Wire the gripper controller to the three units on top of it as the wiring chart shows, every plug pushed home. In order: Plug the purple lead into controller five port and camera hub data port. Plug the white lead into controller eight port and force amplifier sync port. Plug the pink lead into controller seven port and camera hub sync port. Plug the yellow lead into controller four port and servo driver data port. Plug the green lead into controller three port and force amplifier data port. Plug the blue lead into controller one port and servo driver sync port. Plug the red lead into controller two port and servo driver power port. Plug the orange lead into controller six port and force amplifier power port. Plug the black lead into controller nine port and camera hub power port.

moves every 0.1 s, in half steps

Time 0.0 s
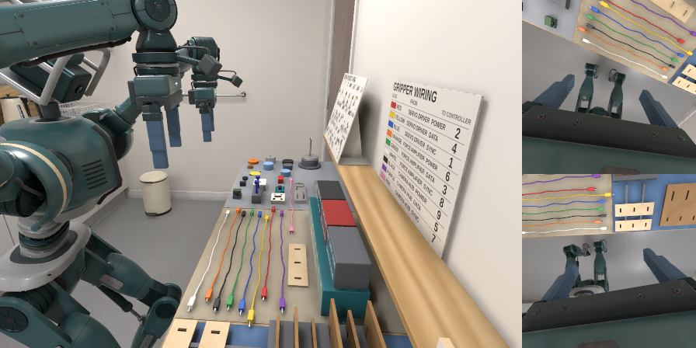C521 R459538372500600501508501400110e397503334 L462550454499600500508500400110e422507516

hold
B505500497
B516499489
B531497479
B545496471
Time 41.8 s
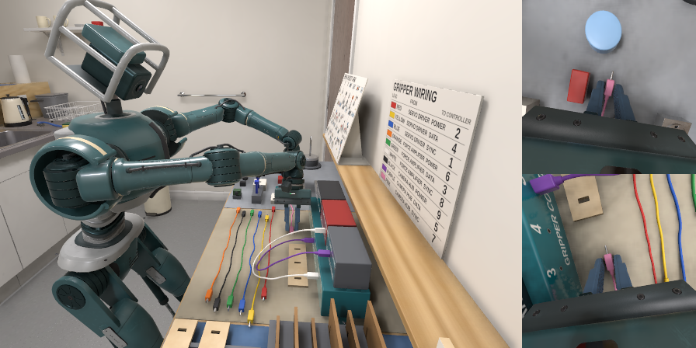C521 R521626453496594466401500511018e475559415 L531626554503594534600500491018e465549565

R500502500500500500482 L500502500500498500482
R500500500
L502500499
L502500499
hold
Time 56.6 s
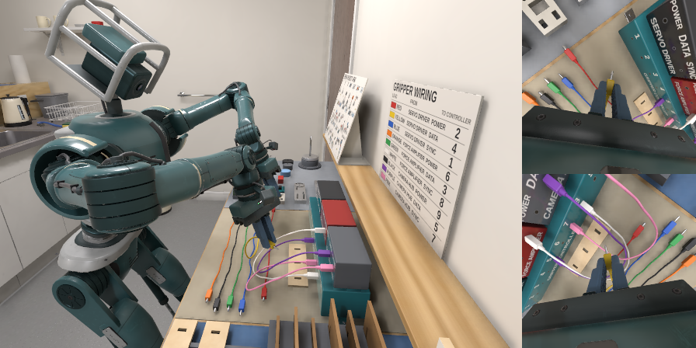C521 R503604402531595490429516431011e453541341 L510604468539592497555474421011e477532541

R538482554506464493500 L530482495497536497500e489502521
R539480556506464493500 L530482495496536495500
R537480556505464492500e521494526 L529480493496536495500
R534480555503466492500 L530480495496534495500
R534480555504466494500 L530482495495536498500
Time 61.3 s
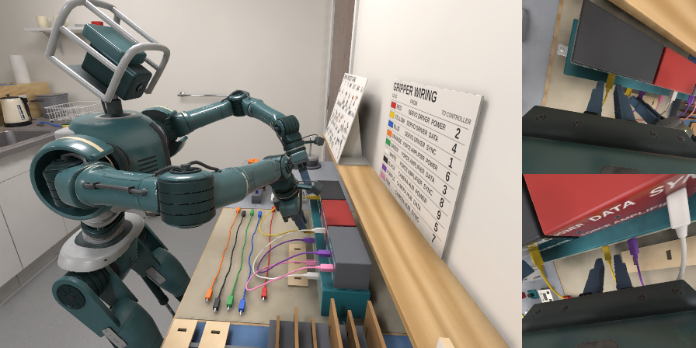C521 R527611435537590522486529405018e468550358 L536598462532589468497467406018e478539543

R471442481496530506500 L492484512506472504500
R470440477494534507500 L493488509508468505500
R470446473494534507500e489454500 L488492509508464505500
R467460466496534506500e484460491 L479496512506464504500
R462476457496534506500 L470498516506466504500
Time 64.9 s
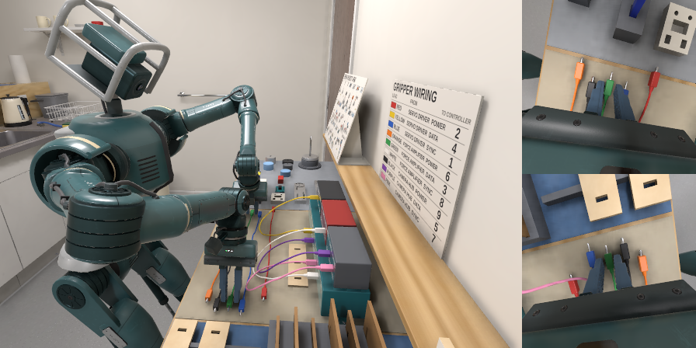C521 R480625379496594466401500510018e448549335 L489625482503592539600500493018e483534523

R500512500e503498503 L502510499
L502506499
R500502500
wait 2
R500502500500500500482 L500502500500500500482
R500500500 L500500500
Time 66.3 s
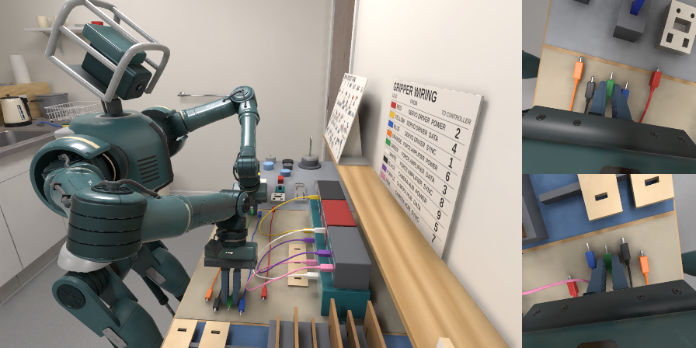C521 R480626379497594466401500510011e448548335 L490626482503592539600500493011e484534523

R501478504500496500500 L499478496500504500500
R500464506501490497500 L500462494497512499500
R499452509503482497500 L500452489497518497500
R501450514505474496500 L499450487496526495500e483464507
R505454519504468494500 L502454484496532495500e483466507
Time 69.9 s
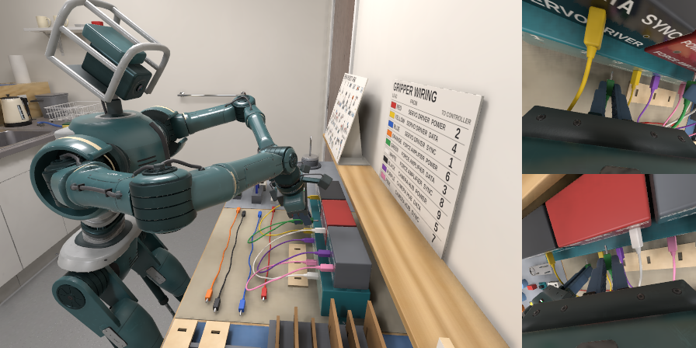C521 R529602425537588529491534407011e462547350 L526617449536588470491471405011e483543533

R508500499e502492506 L508500499e500494496
R517500500 L517500500
R519500499 L519500499
R516502498 L516500498
R521500498 L521500498
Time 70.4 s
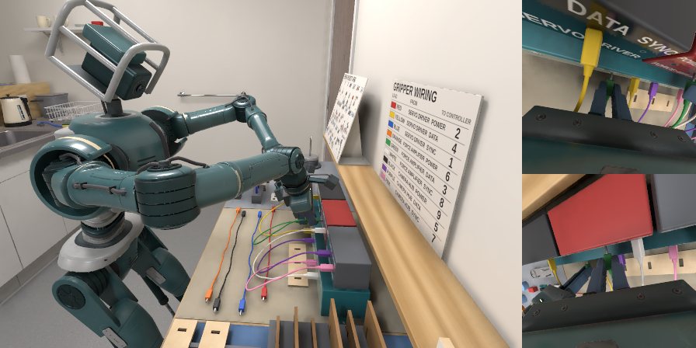C521 R533602425537588529491534407011e463547352 L529617449536588469491471405011e484543531

R527500498 L525500499
R531500497 L532500498
R531500497 L529500497
L529502497
R521500498
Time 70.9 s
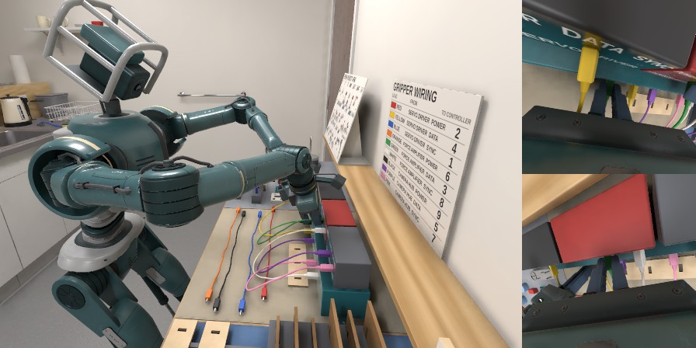C521 R536602424535589529491534406011e465548354 L532617449535589470491471405011e485544530

hold
hold
R508502499 L508502499
R498502501 L498502501
R496502501 L496502501
hold
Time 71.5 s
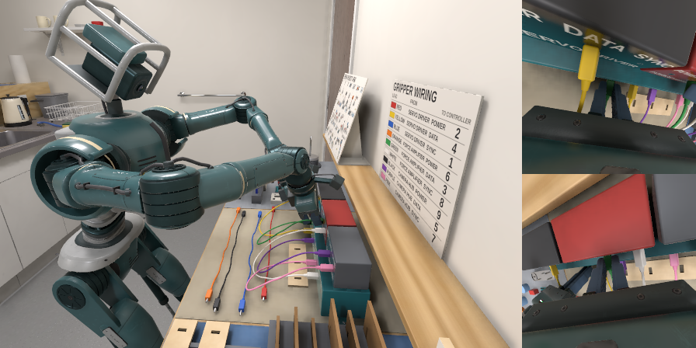C521 R536602425537588529491534407011e464548353 L532617449536588469491471405011e485544531

hold
R500502500500500500510 L501500502500500500510
R502502499500500500507 L501500502500500500507
L503500501
L503500501
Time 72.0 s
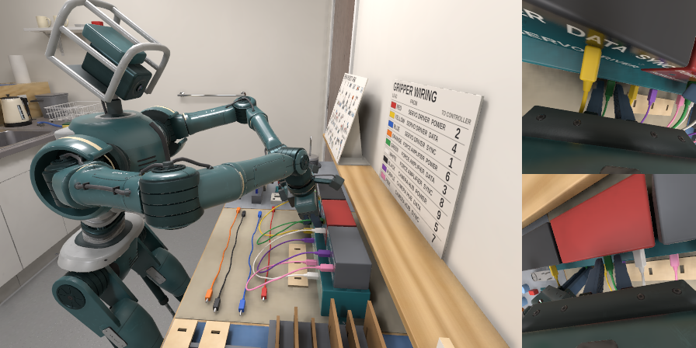C521 R536602425537588529491534407018e464548353 L532617449536588469491470405018e484544531

L500500500
hold
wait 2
R495492498 L494492502
R490484495498502501500 L488484507
R484478493498506501500 L479468512503494501500
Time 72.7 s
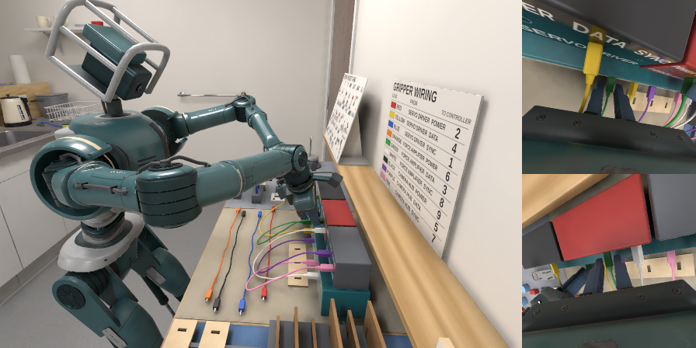C521 R535601424537588528490534406018e463547352 L531616450536588469491470405018e484543532

R480476493499512503500 L475456518503488503500
R484480491498520505500 L472446522503480503500
R488484492496528506500 L469440525504472505500e480450510
R489488489494532507500 L470440527504468505500e479446506
R485490484494534507500 L472444528505466507500
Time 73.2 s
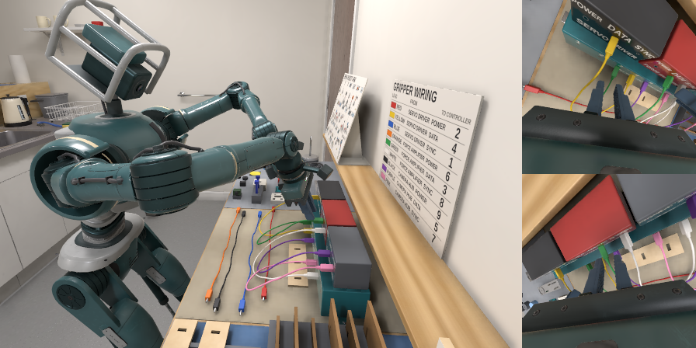C521 R530595421538591516466530411018e462541352 L522599457539590482516474405018e479531535

R476494473494534507500 L472458528505464507500
R467498459494534507500 L472476526505464507500
R456500448495536508500 L471490524505466507500
R450504442495534508500 L472500526507466506500
R447506441494534507500e469484469 L472504526507466506500
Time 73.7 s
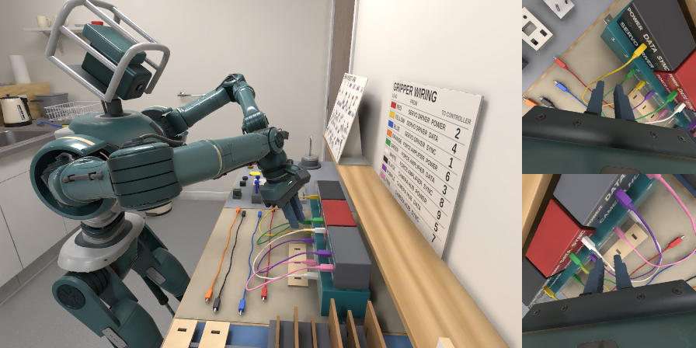C521 R519595408535594499437522426018e457537348 L515595464537593500548480415018e476524535

R446504439494534507500 L473504524505464507500
R446502439495534508500 L471504524505464507500
R446504439495536508500 L471504524505466507500
R446504439493536509500 L471504524504466505500
R444504440493534509500 L469504525505466507500
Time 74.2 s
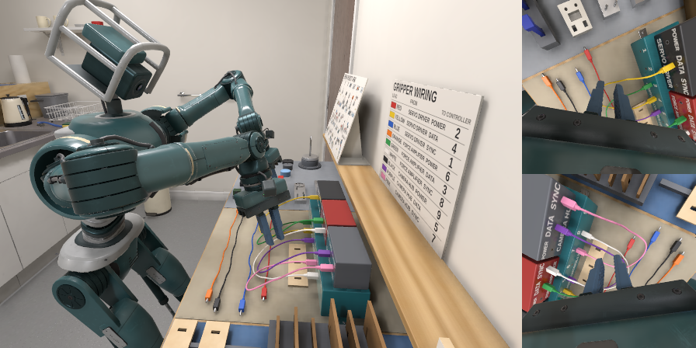C521 R504596391525595483414514450018e448535339 L506596471529594515575487435018e475521533

R444504440494534507500 L471504524507466506500
R445508442494534507500 L471506524507466506500e496488491
R452516448495534508500 L474516521505466507500
R460528458495534508500 L477528518505466507500
R471546469493534509500e498510494 L482548515505464507500
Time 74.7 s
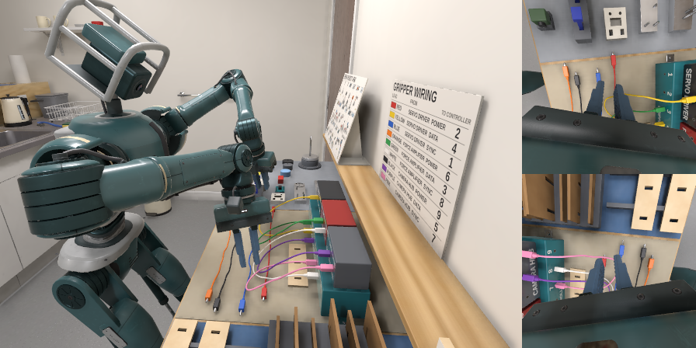C521 R491601377512595472402506480018e440538332 L499601477517595527593495462018e476520531

R478560476494534507500e510510505 L487560510504466505500
R483566483494534507500e517518506 L490566506504468505500
R487562488494530507500 L491562505504470505500
R490546491495522504500 L493548505504478505500
R493530494499514503500 L494532502501486504500
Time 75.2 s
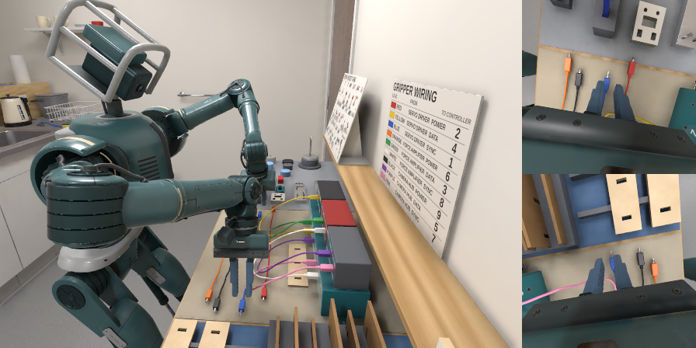C521 R487616373498594466400500506018e444542334 L497616478504594534599500488018e481528525

R495514498 L498516501
R498504501 L500504500500498500500
R500500500500500500500
hold
R500500500
hold
R500504500 L500504500
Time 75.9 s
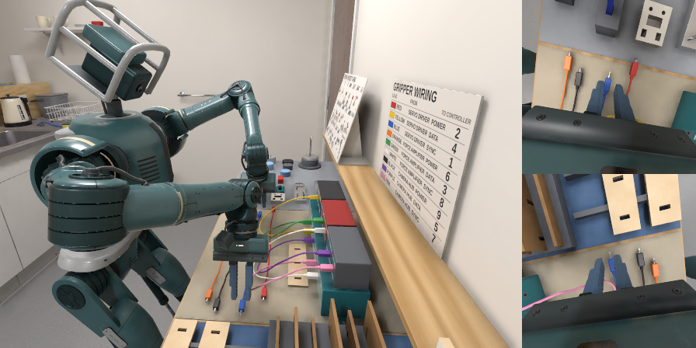C521 R487617373497594466400500508018e444543334 L496617478503594534600500490018e482530524

R500514500500502500500 L500514500500498500500
R501524502500504500500 L500522500
R501532502 L500528500500496500500
R498532507500502500500 L498530501
R501524514 L500526500
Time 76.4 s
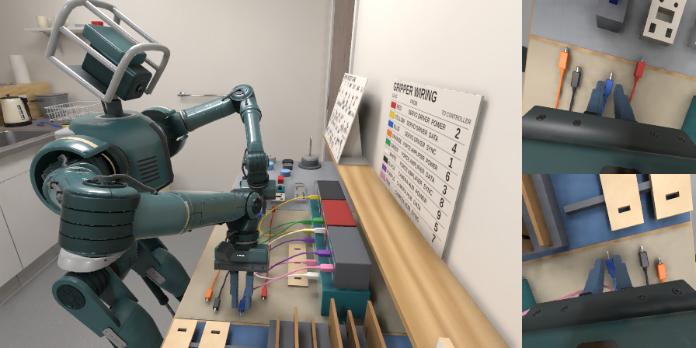C521 R486624374496594466401500510018e446546335 L496624478502594535600500493018e483533523

R502516516 L500520500
R502510510 L500514500e502500495
R500506504 L500508500
hold
hold
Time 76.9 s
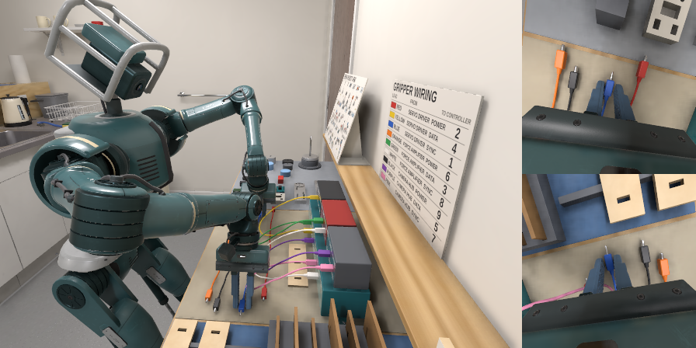C521 R487626376497594466401500510018e449547336 L496626479502594535600500492018e484534522

R501502502500500500482 L500502500498500501482
hold
hold
hold
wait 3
R498490501502498499500 L498490501499502498500
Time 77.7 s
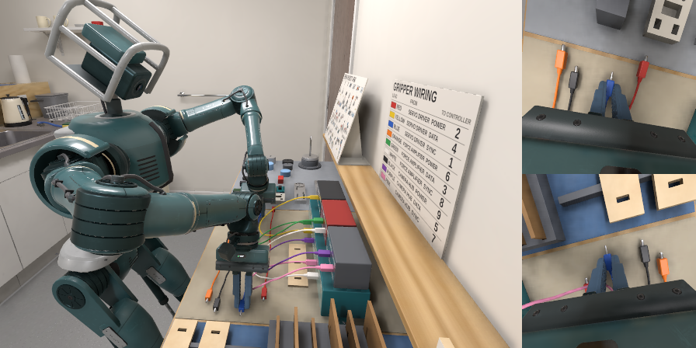C521 R487626376497594466401500511011e449547337 L496626478502594534600500492011e484534522

R494478502502494499500 L494478500499506498500
R485464506501486497500 L487464499499514498500
R483456511503480497500 L482456498499520498500
R492456523505472496500 L489454498497528497500
R504462537504466494500 L499462498497534497500
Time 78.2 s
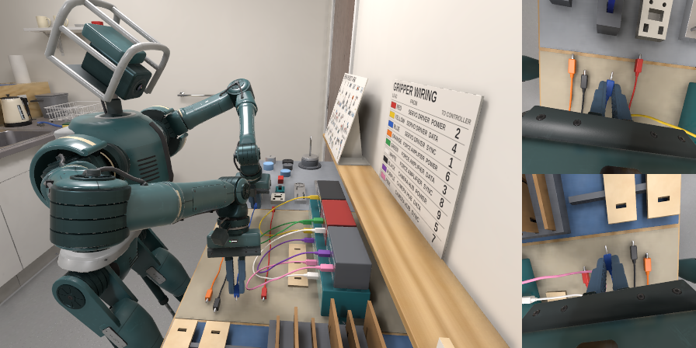C521 R484617379504595469400503495011e445543334 L493617478510595531597498477011e481528526

R521472550504464494500 L516472498497536497500
R534478555506466493500e525482525 L528478500497536497500
R540482558506466493500e525480525 L533480502496536495500
R540482559505464492500 L535480501494536496500
R541482561507464491500 L534482500494536496500
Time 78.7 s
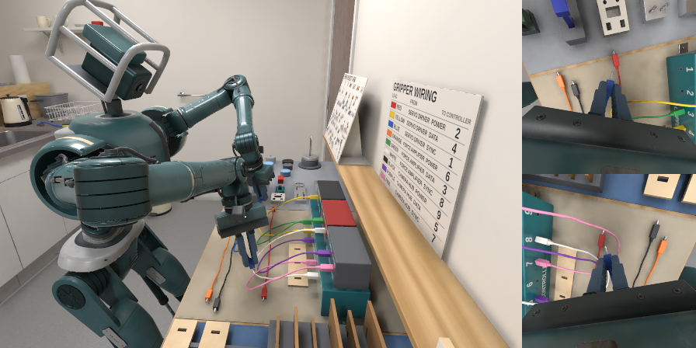C521 R492610394520595477408510462011e451539340 L500610478522595521583493445011e477525533

R541482561508464493500 L534482500496536495500
R540480559506464493500 L532482498496536495500e487494522
R538480560506464493500 L532480500497536497500
R538482560506464493500 L532480500497536497500
R538482560505466492500 L532482498496534495500
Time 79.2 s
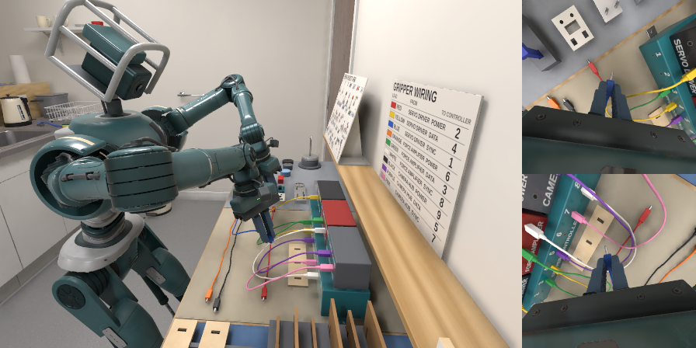C521 R504605411531595492427518434011e457538347 L509605478531595508559488420011e474525541

R538482560505466492500 L532482498496536495500
R538480560506464493500 L530482499496536495500
R538480560508464493500e516496526 L530480499494536496500
R537480561508464493500 L530480499495536498500
R537480561505464492500 L530482499497536497500
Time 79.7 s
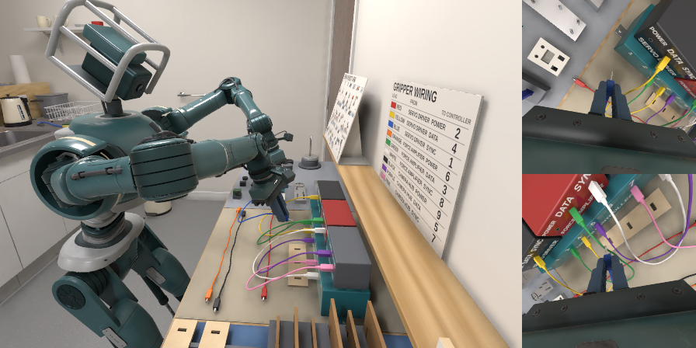C521 R513600426537593507452526416011e463537355 L517600478535594494531482407011e471528549

R537482561505466492500 L530482499496536495500
R537482561506466493500 L530482499496534495500
R535482557506466493500 L530486499496534495500
R532490550506472493500 L525504499497528497500
R530500540504480494500 L521524498497522497500e505516502
